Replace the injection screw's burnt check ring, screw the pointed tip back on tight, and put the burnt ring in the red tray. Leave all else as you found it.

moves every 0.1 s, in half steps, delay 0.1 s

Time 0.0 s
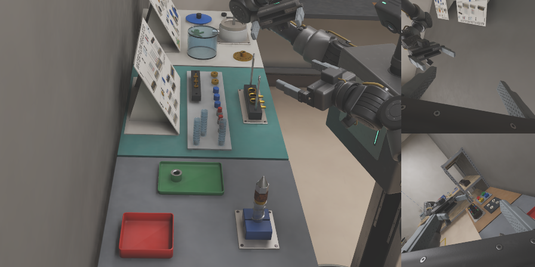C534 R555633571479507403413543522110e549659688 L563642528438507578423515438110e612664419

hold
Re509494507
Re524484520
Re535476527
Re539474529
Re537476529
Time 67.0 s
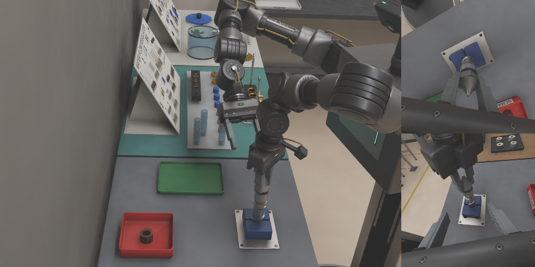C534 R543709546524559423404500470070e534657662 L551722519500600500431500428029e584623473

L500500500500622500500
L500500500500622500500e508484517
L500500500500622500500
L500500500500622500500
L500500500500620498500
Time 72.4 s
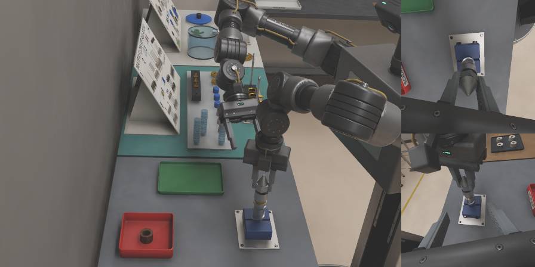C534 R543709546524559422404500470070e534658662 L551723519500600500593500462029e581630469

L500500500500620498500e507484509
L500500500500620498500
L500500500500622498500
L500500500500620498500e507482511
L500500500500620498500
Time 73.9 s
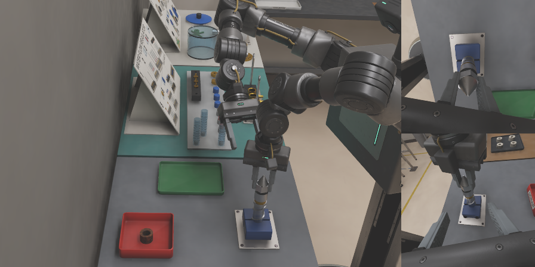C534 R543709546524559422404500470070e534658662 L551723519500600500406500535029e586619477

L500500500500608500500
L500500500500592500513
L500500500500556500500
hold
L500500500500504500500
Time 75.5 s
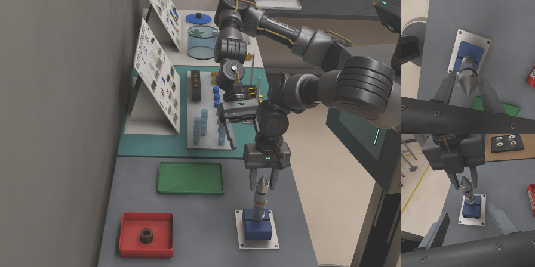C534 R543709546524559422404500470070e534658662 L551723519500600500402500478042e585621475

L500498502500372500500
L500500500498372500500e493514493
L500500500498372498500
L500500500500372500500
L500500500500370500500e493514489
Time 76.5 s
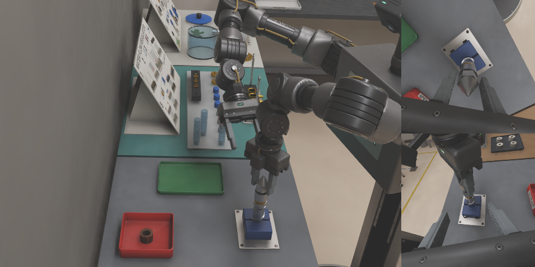C534 R543709546524559422404500471070e534658662 L551723519500600500575500434042e581629469

L500500500500370500500e493516493
L500500500500372500500
L500500500500372500500
L502500500500372500500e493516495
L500500500500380500460
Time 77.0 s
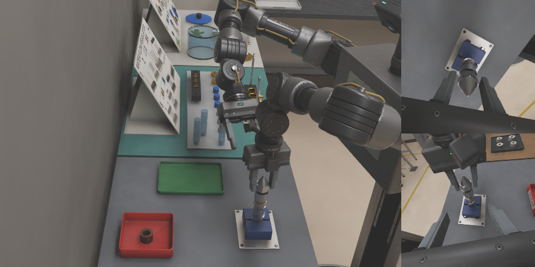C534 R543709546524559422404500470070e534657662 L551723519500600500593500537042e579633468

L502500500500420500460
L500500500500466500460
hold
L500500500500500500470
hold
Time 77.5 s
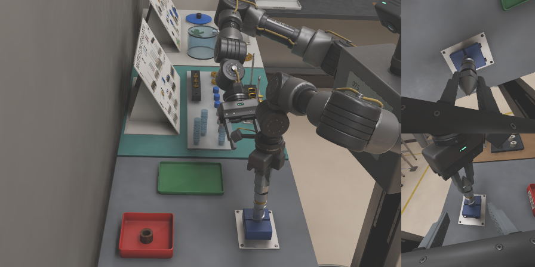C534 R543709546524559422404500470070e534658662 L551723519500600500557500582030e579635467

hold
hold
L500500500500546500500e504490504
L500500500500592500500
L500500500500620500500
L500500500500622500500e507484507
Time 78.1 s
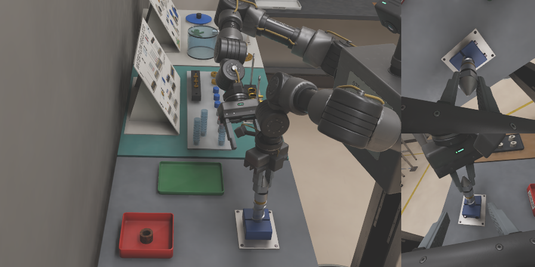C534 R543709546524559422404500470070e534658662 L551723519500600500584500554029e579634467

L500500500500620500500
L500500500500622500500
L500500500500620498500e507484507
L500500500500622498500
L500500500500620498500
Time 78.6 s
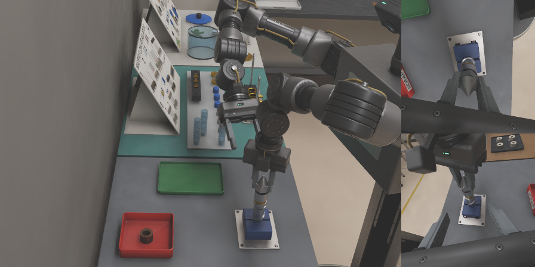C534 R543709546524559422404500470070e534658662 L551723519500600500593500464029e581631469

L500500500500622498500e505484510
L500500500500622500500
L500500500500620500500
L500500500500622498500e507484511
L500500500500622500500
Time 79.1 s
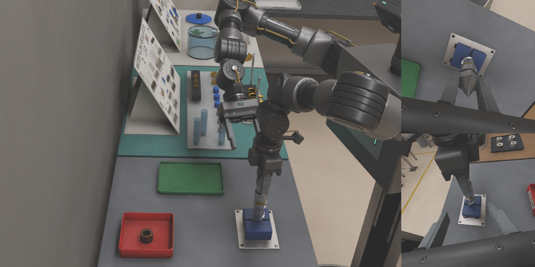C534 R543709546524559422404500470070e534657662 L551723519500600500506500400029e582627471

L500500500500620500500
L500500500500620498500e507482513
L500500500500620500500
L500500500500620500500
L500500500500622500500
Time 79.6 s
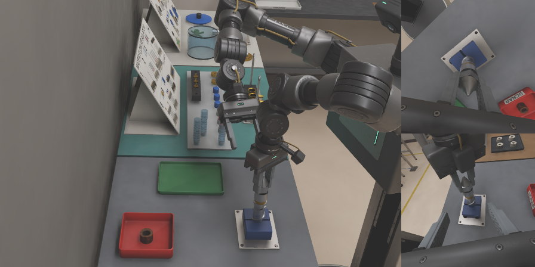C534 R543709546524559422404500470070e534657662 L551723519500600500418500443029e584623474

L500500500500622500500e508484517
L500500500500622500500
L500500500500622500500
L500500500500622500500
L500500500500620500500e508484519
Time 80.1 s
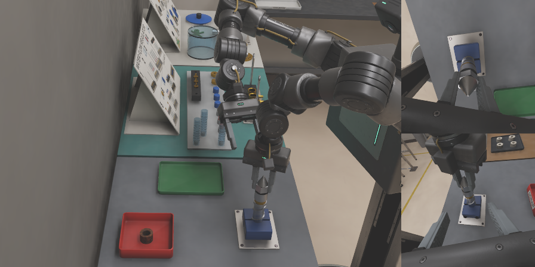C534 R543709546524559422404500470070e534658662 L551723519500600500410500543029e586620477

L500500500500608500500
L500500500500590500513
L500500500500556500500
hold
L500500500500504500500
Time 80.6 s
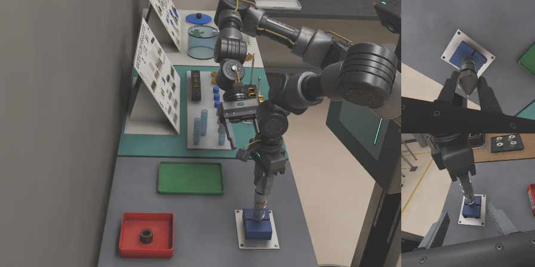C534 R543709546524559422404500470070e534658662 L551723519500600500460500592035e587617480

hold
hold
L500500500500452500500
L500500500500406500500
L500500500500380500500e493512489
L500500500500378500500
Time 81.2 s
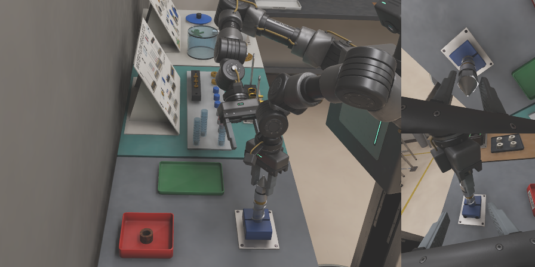C534 R543709546524559422404500470070e534658662 L551723519500600500429500570042e586618479

L502500500500378500500
L502500500500376500500
L500498500500378500500e495512490
L500500500500376500500
L500500500500376500500
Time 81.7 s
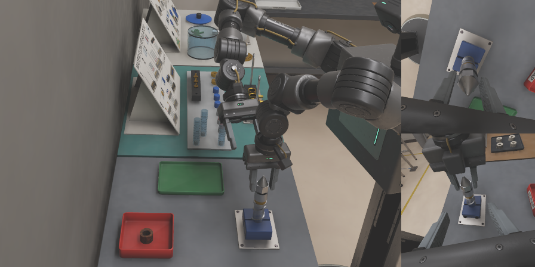C534 R543709546524559422404500470070e534658662 L551723519500600500404500473042e585622475

L500500500500378500500
L500500500498378500500e493512493
L500500500498376500500
L500500500500376500500
L500500500500376500500e493514489
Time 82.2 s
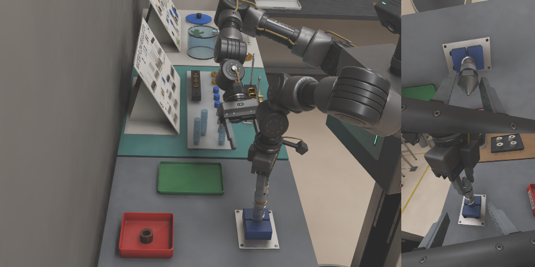C534 R543709546524559422404500470070e534658662 L551723519500600500476500403042e583625473

L502500500500378500500
L500500500500378500500
L500500500500378500500e493514493
L500500500500378500500
L500498500500376500500
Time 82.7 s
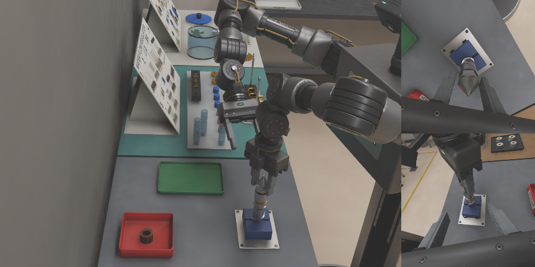C534 R543709546524559422404500470070e534657662 L551723519500600500572500431042e581629470

L502500500500384500460
L500500500500424498460e498506500
L500500500500468498460
L500500500500494500467
hold
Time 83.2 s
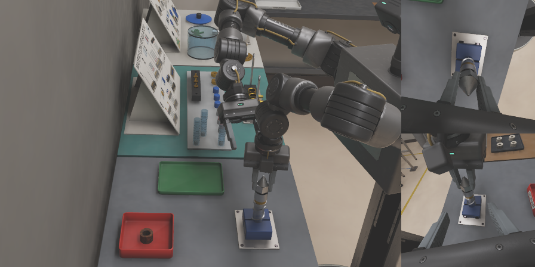C534 R543709546524559423404500470070e534658662 L551723519500600500599500490030e580632469

hold
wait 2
L500500500500542500500
L500500500500584500500
L500500500500608500500
L500500500500610500500e505484510
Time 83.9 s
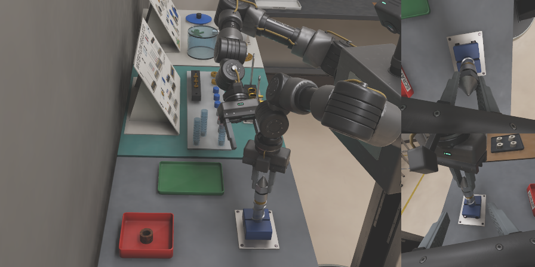C534 R543709546524559422404500470070e534658662 L551723519500600500590500456029e581631469

L500500500500610500500
L500500500500610500500
L500500500500610500500e507484509
L500500500500608500500
L500500500502610500500
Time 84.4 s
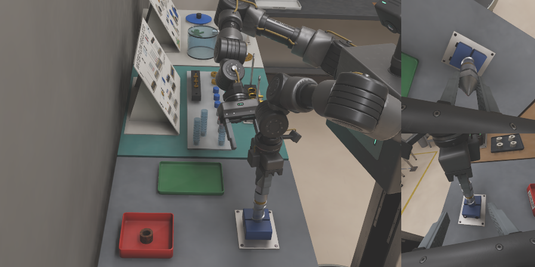C534 R543709546524559422404500470070e534658662 L551723519500600500527500404029e582628471

L500500500502608500500
L500500500502610500500e509484509
L500500500502608500500
L500500500502608500500
L500500500502610500500
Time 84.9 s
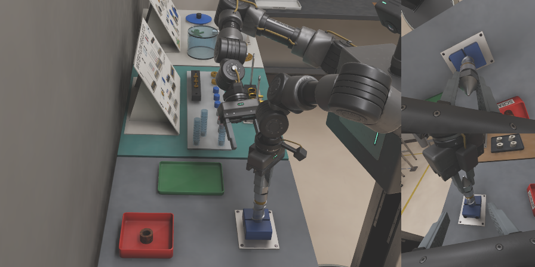C534 R543709546524559422404500470070e534658662 L551723519500600500431500427029e583624474

L500500500502610500500e507486511
L500500500502610498500
L500500500500610498500
L500500500500608498500
L500500500500596498500
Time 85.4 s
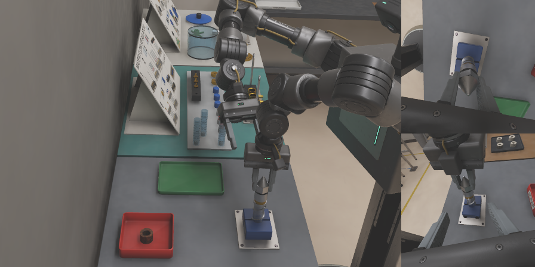C534 R543709546524559422404500470070e534658662 L551724519500600500401500513029e585621476

L500500500500582498500
L500500500500568498500e505490512
L500500500500556498500
L500500500500544498500
L500500500500536498500
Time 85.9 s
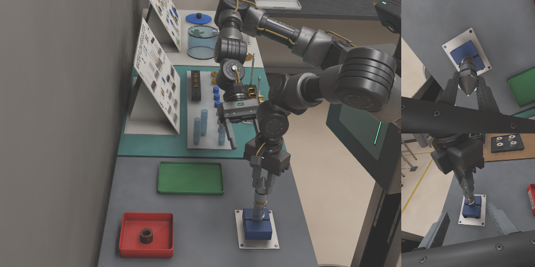C534 R543709546524559422404500470070e534658662 L551724519499600500424500566029e586618478

L500500500500530498500
L500500500500524498500
L500500500500516498500
hold
L500500500500506498500
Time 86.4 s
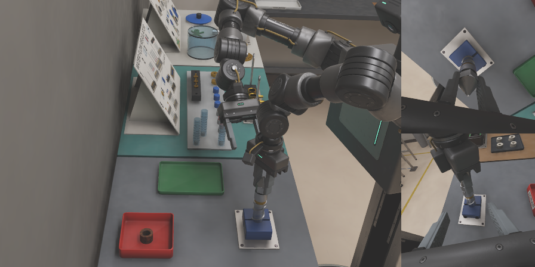C534 R543709546524559422404500470070e534658662 L551724519499600500441500581029e586618479

hold
L500500500500506498500
hold
L500500500500506498500
hold
